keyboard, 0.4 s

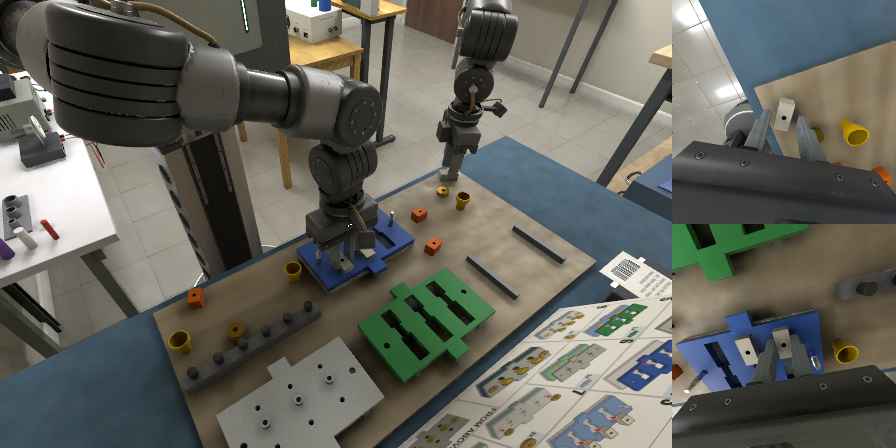R 8 504 416, 0 100 0, -82 0 -57, 19. L 263 510 694, 0 100 0, 6 0 -100, 35. Camera 554, 0 71 71, 100 1 0

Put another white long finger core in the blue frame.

R> x19 L> f6
